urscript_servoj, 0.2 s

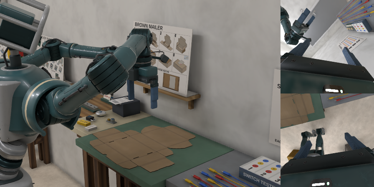R joints -3 119 29 118 -53 96 -142, 321 -325 340, 0 0 -100, 0 -100 0, 110. L joints 104 24 -99 87 0 33 -49, 475 -126 373, -8 -98 -16, 86 1 -51, 110. Torso joints 374. Base. Camera -481 -1338 768, 59 75 -30, 78 -62 -2
servoj([-0.0585, 2.0761, 0.5009, 2.0554, -0.9246, 1.6714, -2.4775]) # right
rq_move(0) # right
servoj([1.8068, 0.4113, -1.7227, 1.5166, -0.0041, 0.5795, -0.8614]) # left
rq_move(0) # left
set_torso([0.374])
set_base([0.000, 0.000, 0.0000])

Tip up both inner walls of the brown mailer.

servoj([-0.0586, 2.0770, 0.5015, 2.0548, -0.9237, 1.6719, -2.4775]) # right
servoj([1.7913, 0.4679, -1.7721, 1.5810, 0.2745, 0.3265, -0.6407]) # left
set_base([0.000, 0.000, 0.0001])
